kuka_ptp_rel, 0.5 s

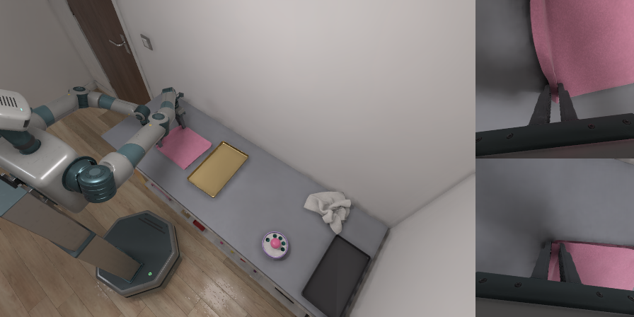R joints 71 -7 -88 28 -109 82 50, 745 -21 17, -3 -15 -99, -20 -97 16, 17. L joints 68 22 -94 96 -108 72 64, 549 21 17, -4 -15 -99, -20 -97 16, 15. Torso joints 783. Base. Camera -67 -885 1283, 49 27 -83, 47 -88 -1

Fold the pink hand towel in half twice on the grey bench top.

R: PTP_REL {A1 -0.01, A2 1.40, A3 -0.14, A4 2.54, A5 -0.12, A6 0.42, A7 1.04}
R: GRIP(8.0)
L: PTP_REL {A1 0.65, A2 -0.78, A3 -0.96, A4 -0.07, A5 0.02, A6 -0.35, A7 0.99}
L: GRIP(7.4)
